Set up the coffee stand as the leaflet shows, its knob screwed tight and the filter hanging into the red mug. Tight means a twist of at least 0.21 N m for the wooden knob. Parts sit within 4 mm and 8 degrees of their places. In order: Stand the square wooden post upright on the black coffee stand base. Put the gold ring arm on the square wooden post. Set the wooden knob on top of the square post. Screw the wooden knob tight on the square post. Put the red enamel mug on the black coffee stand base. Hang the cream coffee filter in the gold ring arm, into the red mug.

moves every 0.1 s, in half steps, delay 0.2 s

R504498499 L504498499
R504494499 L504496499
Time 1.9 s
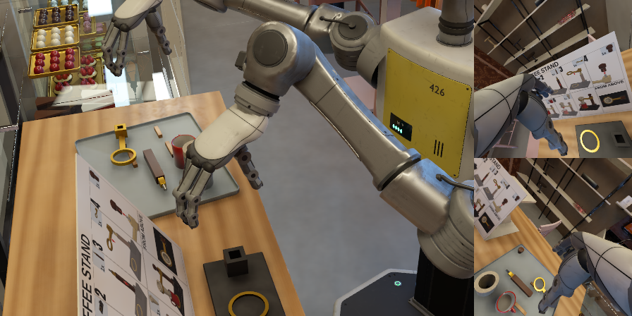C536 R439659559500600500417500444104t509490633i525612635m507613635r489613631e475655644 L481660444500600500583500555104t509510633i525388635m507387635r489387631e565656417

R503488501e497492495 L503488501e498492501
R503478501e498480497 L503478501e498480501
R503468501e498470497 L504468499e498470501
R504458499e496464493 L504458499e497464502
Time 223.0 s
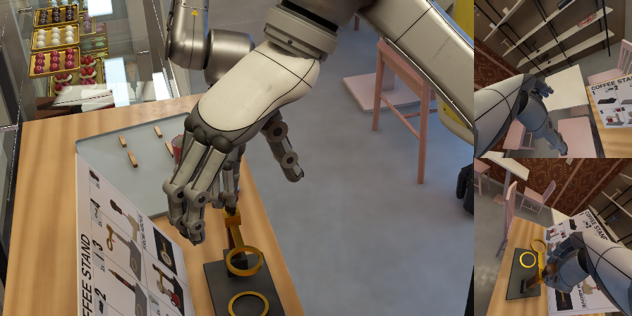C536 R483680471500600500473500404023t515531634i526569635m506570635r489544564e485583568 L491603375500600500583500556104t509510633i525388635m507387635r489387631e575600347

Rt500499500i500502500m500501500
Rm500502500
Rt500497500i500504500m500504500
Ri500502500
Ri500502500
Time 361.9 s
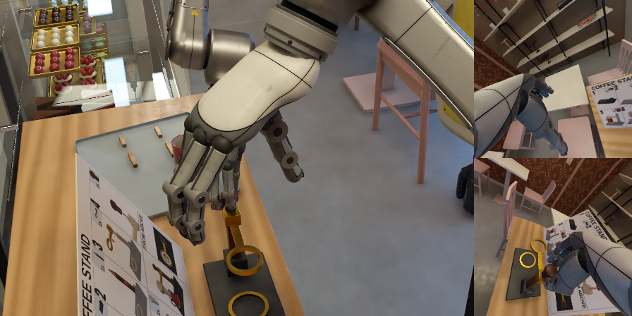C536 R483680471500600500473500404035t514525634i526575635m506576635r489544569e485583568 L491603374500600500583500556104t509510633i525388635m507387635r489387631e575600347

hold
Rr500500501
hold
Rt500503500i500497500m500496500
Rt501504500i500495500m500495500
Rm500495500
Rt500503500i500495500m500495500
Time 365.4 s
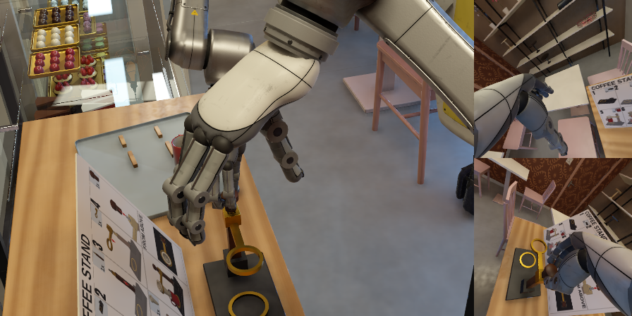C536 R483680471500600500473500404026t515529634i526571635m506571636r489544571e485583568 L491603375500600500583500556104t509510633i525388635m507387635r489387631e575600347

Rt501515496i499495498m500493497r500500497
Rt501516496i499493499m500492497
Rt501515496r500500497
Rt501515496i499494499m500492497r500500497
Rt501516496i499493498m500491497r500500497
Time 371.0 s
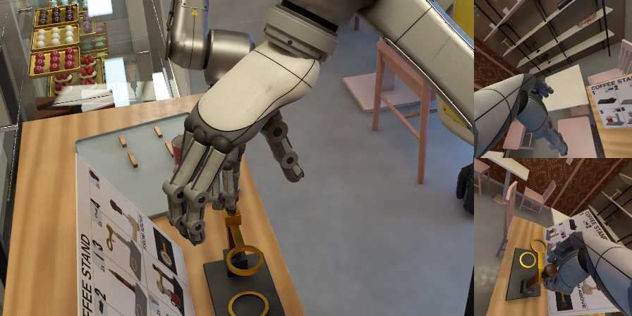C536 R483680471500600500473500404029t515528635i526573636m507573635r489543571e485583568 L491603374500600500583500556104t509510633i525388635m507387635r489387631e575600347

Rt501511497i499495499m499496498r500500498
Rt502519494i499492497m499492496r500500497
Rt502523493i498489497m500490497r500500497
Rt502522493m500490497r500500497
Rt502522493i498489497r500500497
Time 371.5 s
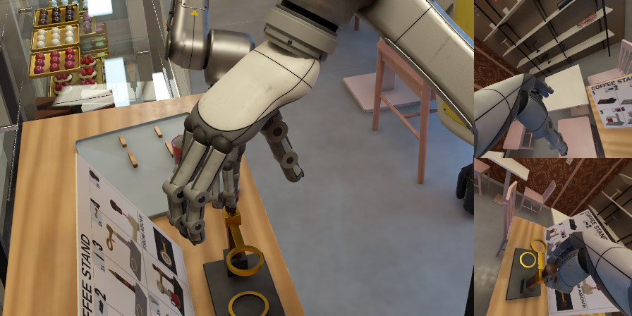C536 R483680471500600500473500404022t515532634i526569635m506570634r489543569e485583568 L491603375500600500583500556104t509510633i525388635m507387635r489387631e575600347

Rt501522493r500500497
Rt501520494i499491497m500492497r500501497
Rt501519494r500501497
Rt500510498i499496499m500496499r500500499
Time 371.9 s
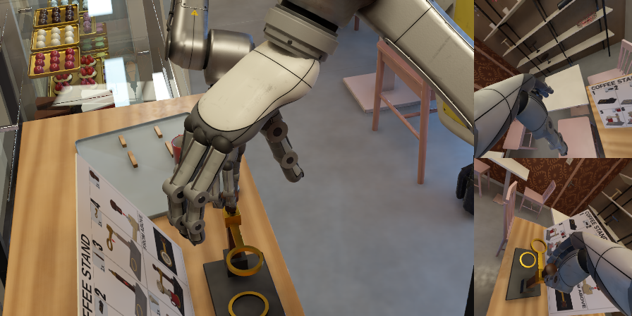C536 R483680471500600500473500404022t515531634i525569635m507569635r489543565e485583568 L491603375500600500583500556104t509510633i525388635m507387635r489387631e575600347

Rt500501500i499500500m499500500r500499502
Rt500499500i500501500m500501500
Ri500501500
Rt500500499i500501500m500501500
Rt500500499i500501500m500501500
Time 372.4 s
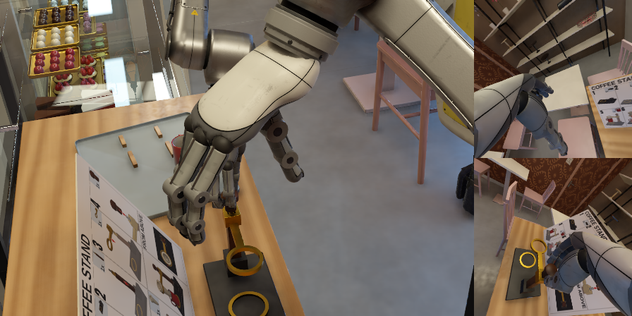C536 R483680471500600500473500404026t515529634i525571635m506571635r489543565e485583568 L491603374500600500583500556104t509510633i525388635m507387635r489387631e575600347

Rt499496500i500505500m500505500
Rt499495500i500505500r500500503
Rt499496500m500504500r500500504
Rt500499500i500502500r500500504
Rr500500503
hold
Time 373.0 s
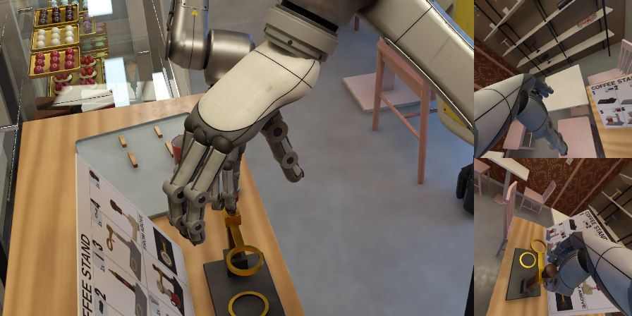C536 R483680471500600500473500404035t514524634i525575635m507576635r489543568e485583568 L491603374500600500583500556104t509510633i525388635m507387635r489387631e575600347

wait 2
Rt500503500i500497500m500497500
Rt501504500i500496500m500496500
Rt501504500i500496500m500496500
Rt501503500i500496500m500496500
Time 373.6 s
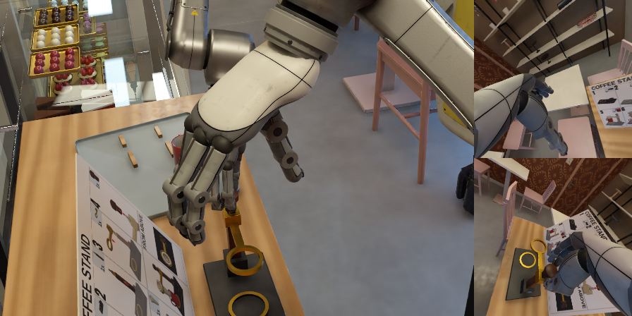C536 R483680471500600500473500404031t515527634i525574635m506574635r489543571e485583568 L491603374500600500583500556104t509510633i525388635m507387635r489387631e575600347

Rt500503500i500496500m500496500
Rt500499500i500501500m500501500
Rt500508498i500498499m500497499r500501499
Rt501517495i499493498m500493497r500500497
Rt502523493i499490497m500490496
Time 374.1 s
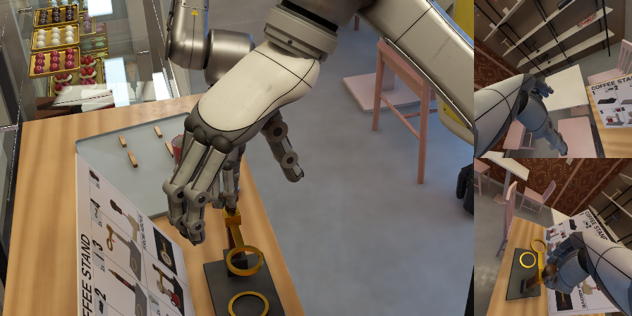C536 R483680471500600500473500404026t515529634i525571635m506571635r489543571e485583568 L491603375500600500583500556104t509510633i525388635m507387635r489387631e575600347

Rt502521493r500500497
Rt502522493i498490497m500490496r500500497
Rt502521493r500500497
Rt502521493r500500497
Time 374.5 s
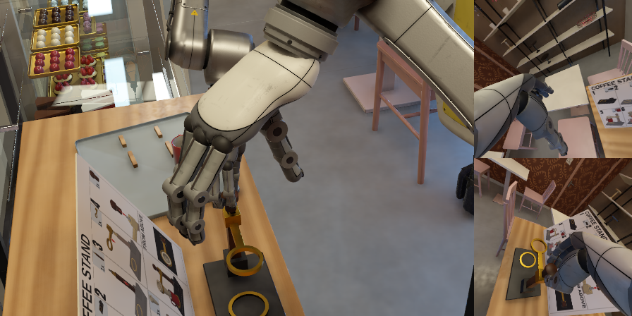C536 R483680471500600500473500404022t516532633i526569635m507570634r489543567e485583568 L491603375500600500583500556104t509510633i525388635m507387635r489387631e575600347

Rt502521493r500501497
Rt501521493r500501497
Rt501511497i499495499m500495498r500500499
Rt500500499i500499500m500499500r500499502
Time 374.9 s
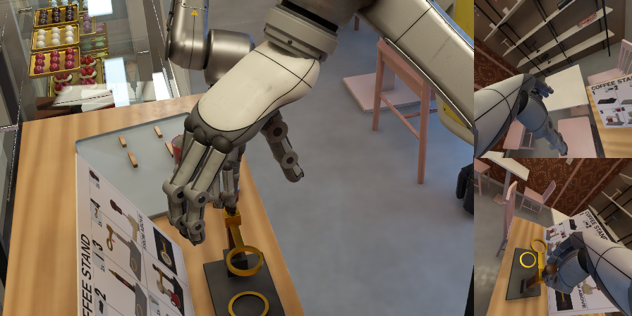C536 R483680471500600500473500404022t516532633i525569635m507570634r489544562e485583568 L491603375500600500583500556104t509510633i525388635m507387635r489387631e575600347

Rt500499500i500501500m500501500
hold
Rt500501500i500501500m500501500
Rt500500499i500502500m500502500
Rt500497500i500504500m500504500
hold
Ri500501500
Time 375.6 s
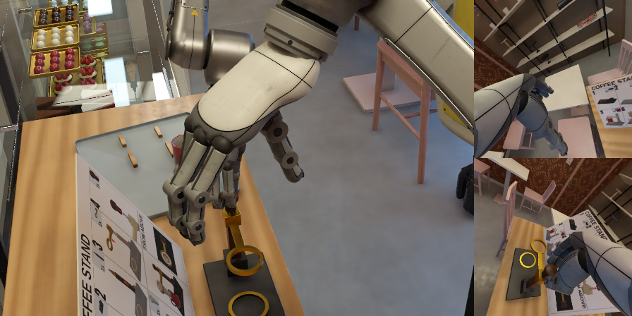C536 R483680471500600500473500404026t515529633i525571635m507571635r489543565e485583568 L491603374500600500583500556104t509510633i525388635m507387635r489387631e575600347

Ri500501500m500502500r500500503
Rt500499500i500502500r500500505
Rr500500505
Rt500499501i500502501
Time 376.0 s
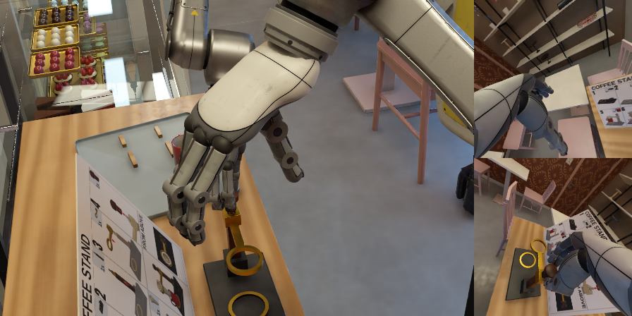C536 R483680471500600500473500404033t515526634i525574635m507576635r489543566e485583568 L491603374500600500583500556104t509510633i525388635m507387635r489387631e575600347

Rr500500502
Rt500502501i500498501m500498501
Rt501505500i500494500m500496501
Rt501506500i500494500
Rt501505500i500494500m500494500
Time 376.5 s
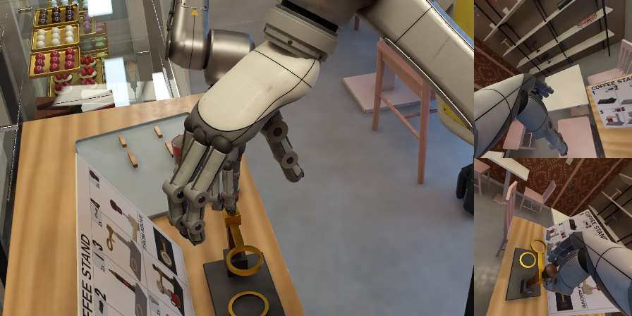C536 R483680471500600500473500404033t515526635i525575636m507575635r489543571e485583568 L491603374500600500583500556104t509510633i525388635m507387635r489387631e575600347

Rt500504499i500498499m500498499
Rt501511497i500495498m500496498r500501498
Rt502518494i499492497m499493496r500500497
Rt501518494r500500497
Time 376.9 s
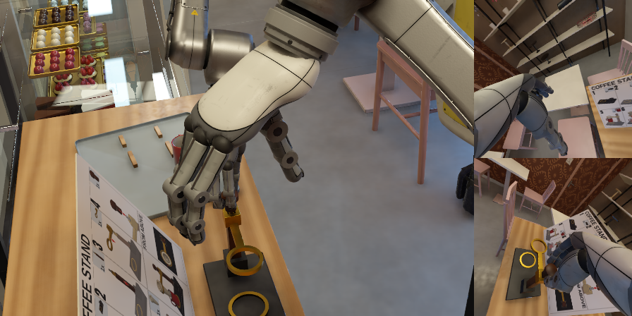C536 R483680471500600500473500404024t515530634i526570635m507571635r489543571e485583568 L491603375500600500583500556104t509510633i525388635m507387635r489387631e575600347

Rt501519494i498491497m500492497r500500497
Rt501520493i498490497m500492497r500500497
Rt502522493i498489497m500490497r500500497
Rt502522493r500500497
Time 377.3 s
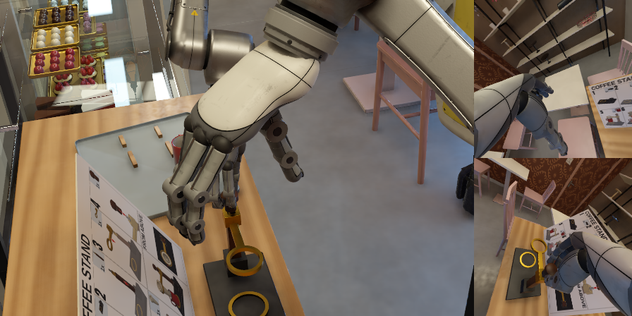C536 R483680471500600500473500404022t516532634i525569635m507570634r489544567e485583568 L491603375500600500583500556104t509510633i525388635m507387635r489387631e575600347

Rt501522493m500491497r500501497
Rt501511497i499495498m500496498r500500499
Rt500501500i500501500m500500499r500500502
Rt500499500m500501500
Ri500501500m500501500
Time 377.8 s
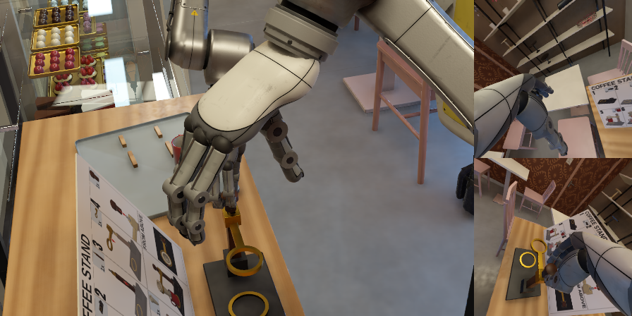C536 R483680471500600500473500404022t515531634i525569635m507570635r489544563e485583568 L491603375500600500583500556104t509510633i525388635m507387635r489387631e575600347

Ri500501500m500501500
Rt500500499i500502500m500502500
Rt500497499i500504500m500504500
hold
Rm500502500
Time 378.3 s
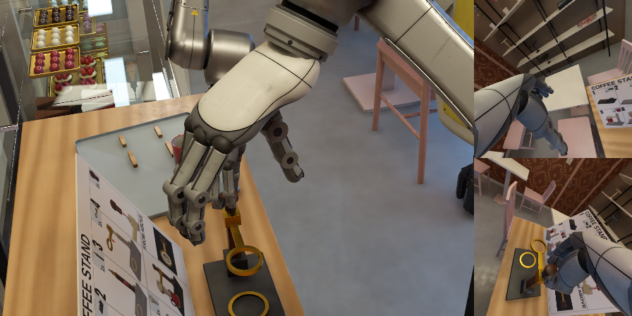C536 R483680471500600500473500404027t515529634i525572635m507572635r489544566e485583568 L491603374500600500583500556104t509510633i525388635m507387635r489387631e575600347

Rt500498500i500502500m500501500r500500502
Rt500499501r500500504
Rt500499501m500501500r500500504
Rt500499501m500501501r500500503
Rr500500502
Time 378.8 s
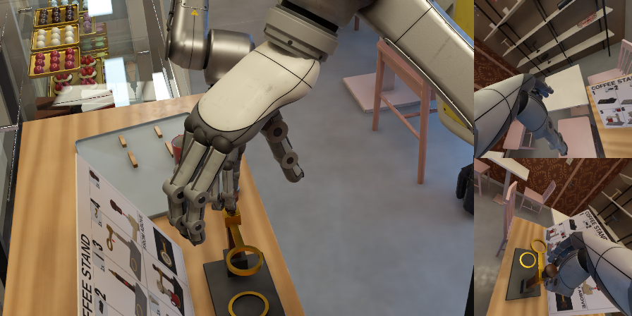C536 R483680471500600500473500404034t515526633i525576635m507575635r489544568e485583568 L491603374500600500583500556104t509510633i525388635m507387635r489387631e575600347

Rt500503500i500498500m500497500
Rt501505500i500496500m500495500
Rt501505500m500495500
Rt501504500i500496500m500495500
Rt500499500i500496500
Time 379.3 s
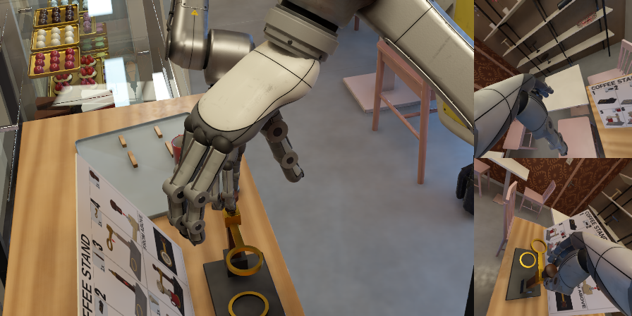C536 R483680471500600500473500404029t515528634i525573635m507573635r489544571e485583568 L491603374500600500583500556104t509510633i525388635m507387635r489387631e575600347

Rt500505499i500499500m500498499
Rt501512497i499497499m500495498r500500497
Rt501512497m500496498
Rt501511497r500500497
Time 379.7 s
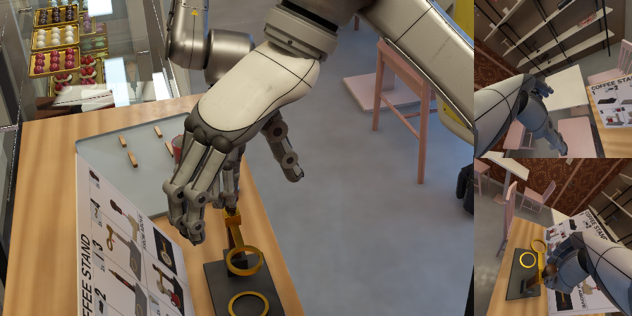C536 R483680471500600500473500404024t515530634i525570635m507570635r489544570e485583568 L491603374500600500583500556104t509510633i525388635m507387635r489387631e575600347

Rt501513497i500496499m500494498r500500497
Rt501515496i500494498m500493497r500500497
Rt501514496r500500497
Rt501515496i499493498m499491497r500501497
Rt500508498i499497499m500496499r500500499
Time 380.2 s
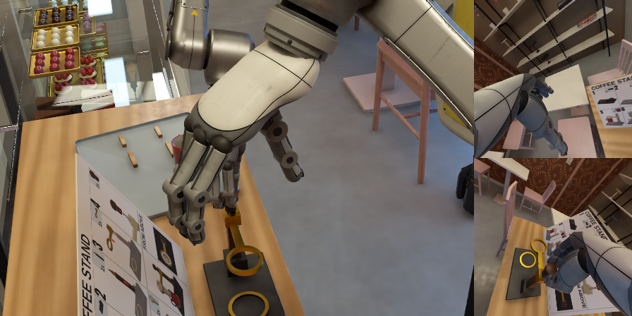C536 R483680471500600500473500404022t515532634i526570635m507570635r489544566e485583568 L491603375500600500583500556104t509510633i525388635m507387635r489387631e575600347

Rt500501500i500501500m500501500r500500502
Rt500499500
Ri500501500m500501500
Rt500499500i500501500m500501500
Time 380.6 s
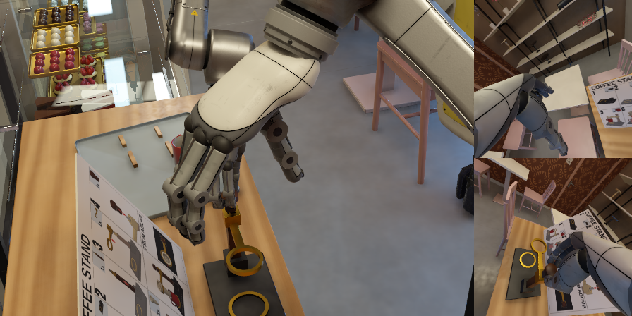C536 R483680471500600500473500404025t515530634i526571635m507571635r489544566e485583568 L491603375500600500583500556104t509510633i525388635m507387635r489387631e575600347

Ri500502500m500502500
Rt499497499i500504500m500504500
Rt499497499i500503500
hold
Rt500498500i500501500m500502500r500499502
Rt500499501i500501501r500499503
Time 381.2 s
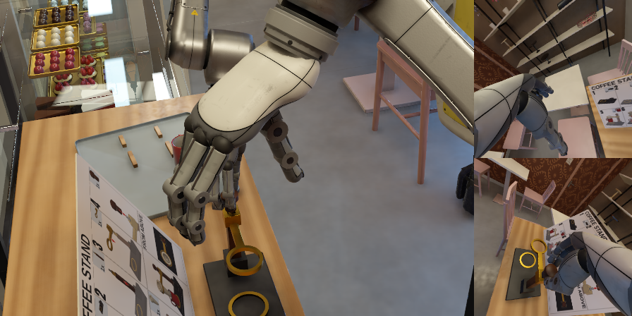C536 R483680471500600500473500404032t515526633i526574635m507575635r489544566e485583568 L491603374500600500583500556104t509510633i525388635m507387635r489387631e575600347

Ri500502501r500500504
hold
Rr500500502
Rt501503500i500496500m500497500
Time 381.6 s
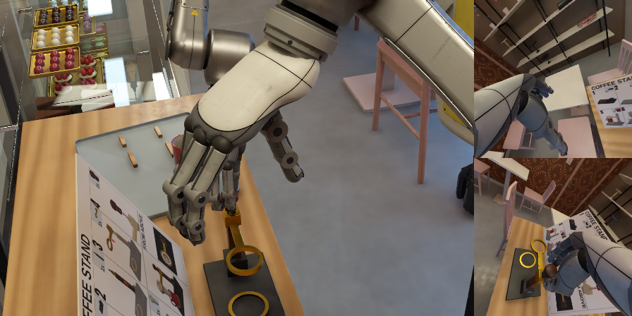C536 R483680471500600500473500404035t514525634i526576636m507577635r489543570e485583568 L491603374500600500583500556104t509510633i525388635m507387635r489387631e575600347

Rt501505500i500494500m500495500
Rt501505500
Rt501504500i500496500m500495500
Rt500502500i500499500m500499500
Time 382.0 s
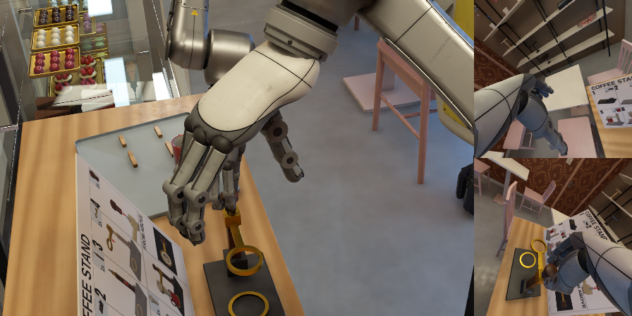C536 R483680471500600500473500404027t515529634i526571636m507573635r489543571e485583568 L491603375500600500583500556104t509510633i525388635m507387635r489387631e575600347

Rt501509498i499495499m500497499r500500499
Rt502518494i499491497m500493497r500500497
Rt502521493i499490497m500491496
Rt501516495i499492497m500494497r500500497
Rt501513497i499493498m499494498r500500497
Rt501513497r500500497
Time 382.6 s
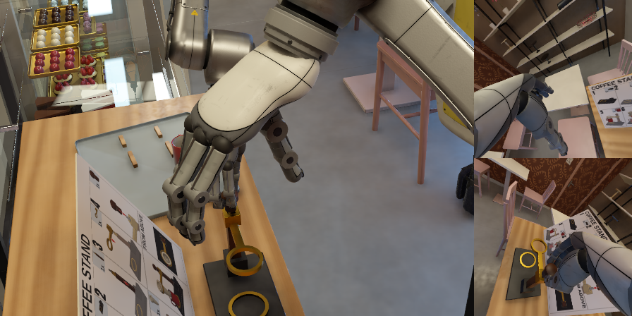C536 R483680471500600500473500404022t516532634i526569635m507570634r489543568e485583568 L491603375500600500583500556104t509510633i525388635m507387635r489387631e575600347

Rt501514496r500500497
Rt501514496r500501497
Rt500507498i499496499m500497499r500500499
Rt500499500i499500500m501500500r500500502
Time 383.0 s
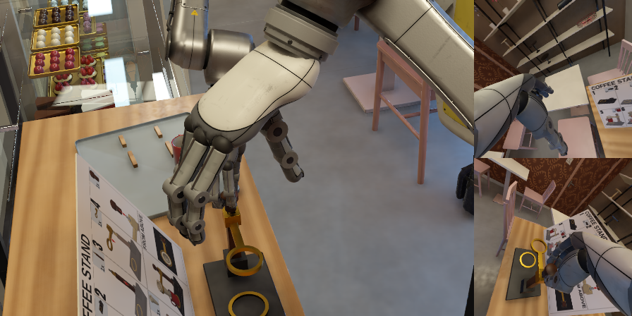C536 R483680471500600500473500404022t515531634i526569635m506570635r489543565e485583568 L491603375500600500583500556104t509510633i525388635m507387635r489387631e575600347

Ri500501500m500501500
Rm500501500
Rt500500499i500501500m500501500
Rt500499500i500502500m500502500
Rt499496500i500505500m500505500
Rm500504500
Ri500504500m500502500r500500501
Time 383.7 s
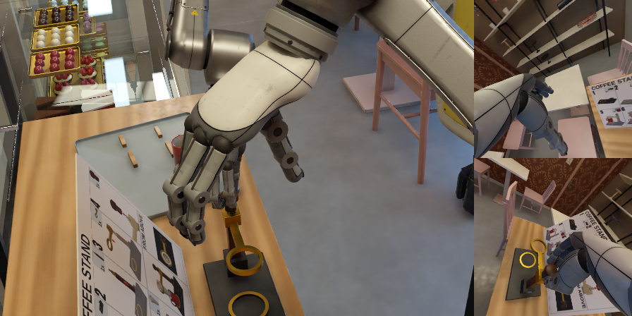C536 R483680471500600500473500404027t515529634i526571635m506572635r489544566e485583568 L491603374500600500583500556104t509510633i525388635m507387635r489387631e575600347

Rm500501500r500500503
Rr500500504
hold
Rr500500502
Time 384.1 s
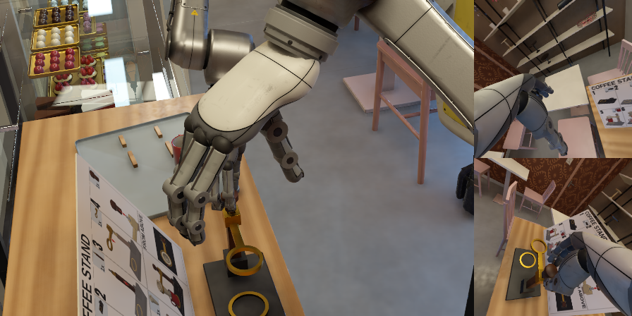C536 R483680471500600500473500404035t514525634i526576635m506576635r489543567e485583568 L491603374500600500583500556104t509510633i525388635m507387635r489387631e575600347

hold
Rt500503500i500497500m500498500r500500501
Rt501504500i500495500m500496500
Rt501504500
Rt501504500i500495500m500496500
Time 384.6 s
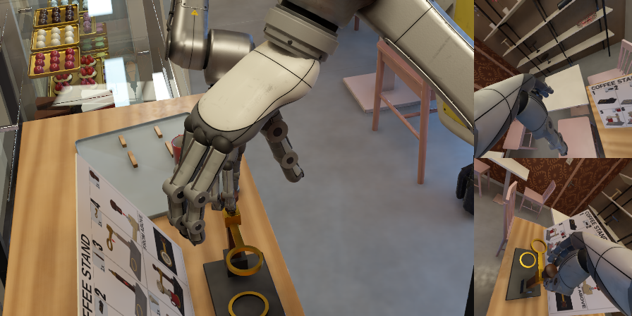C536 R483680471500600500473500404033t515526634i526575635m506575635r489543571e485583568 L491603374500600500583500556104t509510633i525388635m507387635r489387631e575600347

Rm500496500
Rt500499500i499500500m500501500
Rt500508498i499497499m500498499r500500499
Rt501518495i499493497m500494497r500500497
Rt502523493i499489497m500490497
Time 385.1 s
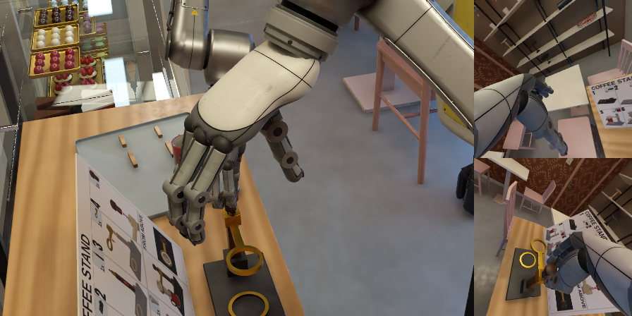C536 R483680471500600500473500404025t515529634i525570635m506571635r489543571e485583568 L491603375500600500583500556104t509510633i525388635m507387635r489387631e575600347

Rt502521493m500491497r500500497
Rt502522493i498489497m500490497r500500497
Rt502522493i498488496r500500497
Rt501521493r500500497
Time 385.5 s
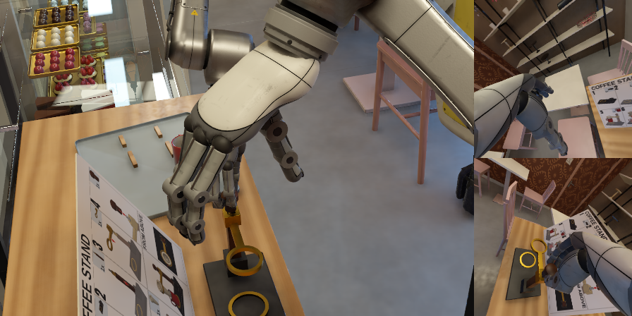C536 R483680471500600500473500404022t516532633i526569635m507570634r489544567e485583568 L491603375500600500583500556104t509510633i525388635m507387635r489387631e575600347

Rt501520494i499490497m499491497r500501497
Rt501519494m499492497r500501497
Rt501510498i499495499m500496499r500500499
Rt500501500i499500500m501500500r500499502
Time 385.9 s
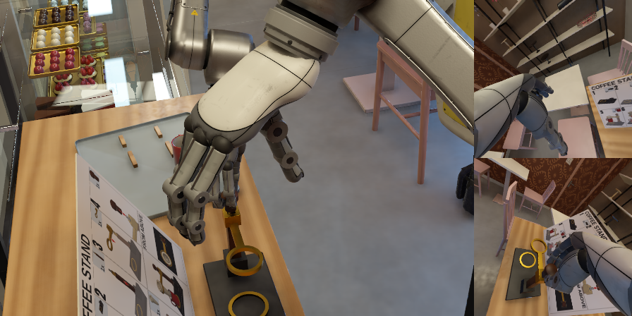C536 R483680471500600500473500404021t515531634i526568635m506569635r489544563e485583568 L491603375500600500583500556104t509510633i525388635m507387635r489387631e575600347

Rt500499500i500501500m501501500
Ri500501500
Rt500500499i500501500m500501500
Rt500500499i500501500m500501500
Rt499496500i500505500m500505500
Rt499495500i500505500m500505500r500500503
Ri500505500r500500505
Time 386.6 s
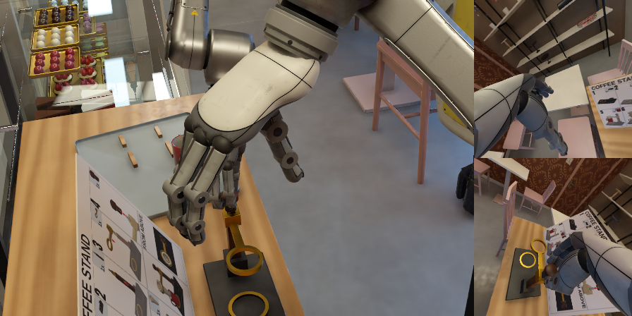C536 R483680471500600500473500404028t515528633i526572635m507573635r489543565e485583568 L491603374500600500583500556104t509510633i525388635m507387635r489387631e575600347

Rt500499500r500500505
hold
Rr500500502
hold
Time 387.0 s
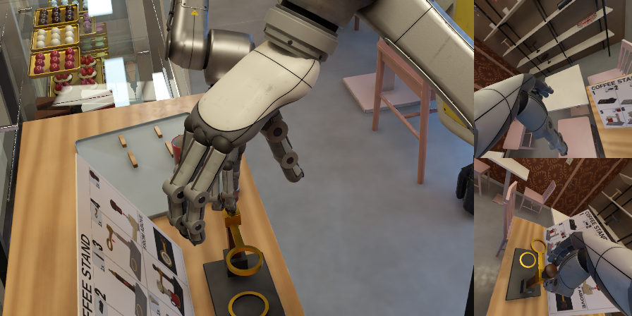C536 R483680471500600500473500404036t514525634i526576635m507576635r489543571e485583568 L491603374500600500583500556104t509510633i525388635m507387635r489387631e575600347

hold
Rt500502500i500497500m500497500
Rt501503500i500496500m500496500
Ri500496500m500496500
Rt500503500i500496500m500496500
Ri500496500m500496500
Rt500502500
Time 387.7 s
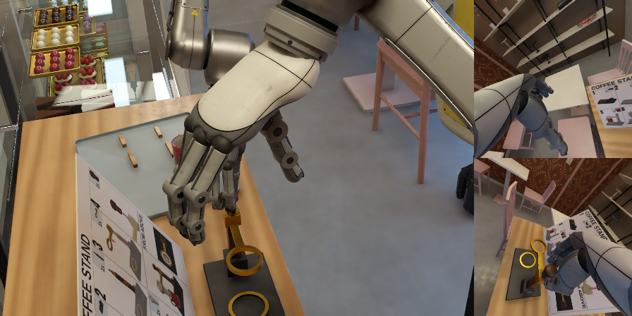C536 R483680471500600500473500404029t515528634i526573635m507573635r489543571e485583568 L491603374500600500583500556104t509510633i525388635m507387635r489387631e575600347

Rt500499500i500501500m499500500
Rt500506499i499498499m500498499r500500499
Rt501510498i499496499m500496498r500500497
Rt501510498m500495498
Rt500511497i499495499m500494498r500500497
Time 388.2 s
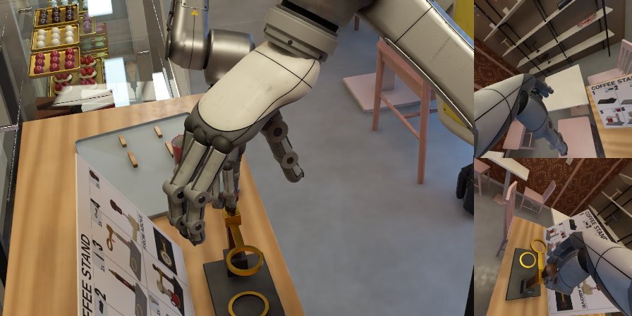C536 R483680471500600500473500404024t515530634i525569635m507570635r489543570e485583568 L491603374500600500583500556104t509510633i525388635m507387635r489387631e575600347

Rt501513497i499494498m500493498r500500497
Rt501514496i499493498r500500497
Rt501516496i499492498m499492497r500500497
Rt501516496i499492498m499491497r500501497
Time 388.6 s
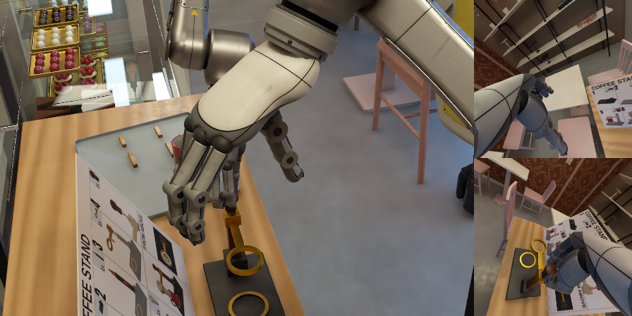C536 R483680471500600500473500404023t515531634i525569635m507569635r489543566e485583568 L491603374500600500583500556104t509510633i525388635m507387635r489387631e575600347

Rt500508498i500496499m500496499r500500499
Rt500499500i500501500m501500500r500500502
Rm501501500
Rt500499500m500501500
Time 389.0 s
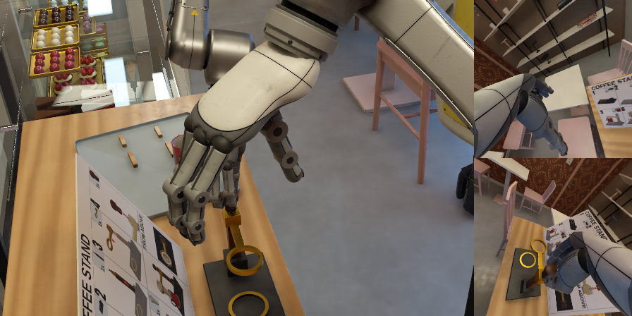C536 R483680471500600500473500404023t515530634i526569635m507570635r489544565e485583568 L491603374500600500583500556104t509510633i525388635m507387635r489387631e575600347

Ri500501500m500501500
Rt500499500i500502500m500502500
Rt499496500i500504500m500504500
hold
Rt500498500i500503500m500504500r500500501
Ri500502500r500500503
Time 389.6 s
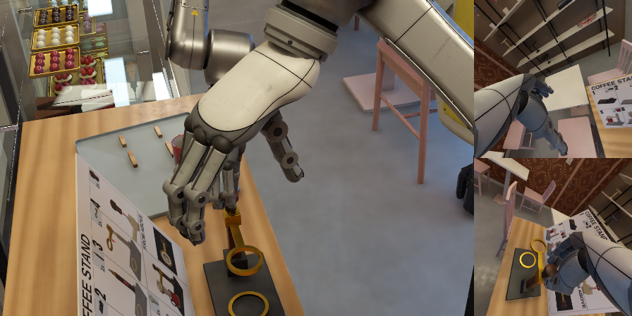C536 R483680471500600500473500404032t514526634i525573635m507574635r489544566e485583568 L491603374500600500583500556104t509510633i525388635m507387635r489387631e575600347

Ri500502500r500500504
Ri500502500
Rt500499500r500500502
hold
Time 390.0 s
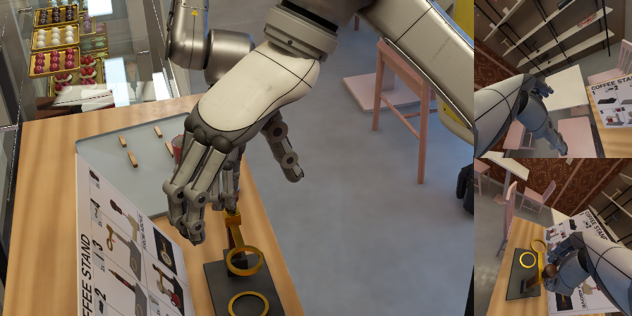C536 R483680471500600500473500404035t514525634i525575635m507576635r489544570e485583568 L491603374500600500583500556104t509510633i525388635m507387635r489387631e575600347

Rt500503500i500497500m500497500r500500501
Rt501504500i500496500m500495500
Ri500496500
Rt500503500i500496500m500495500
Rt500503500i500496500
Rt500500501
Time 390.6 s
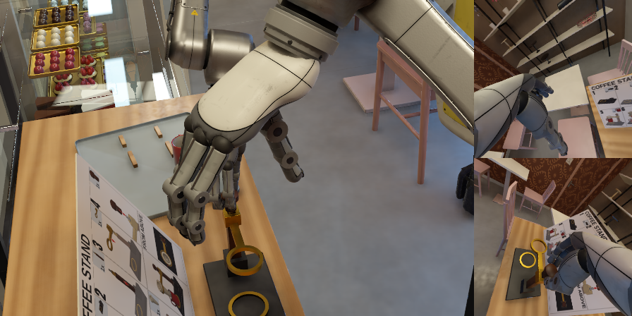C536 R483680471500600500473500404028t515528634i525573635m507572635r489544571e485583568 L491603374500600500583500556104t509510633i525388635m507387635r489387631e575600347

Rt500506498i500498499m499497498r500500499
Rt501514496i499495498m499493497r500500497
Rt502519494i499493498m499492496
Rt501518495m500492497r500500497
Rt501515497m500493498r500500497
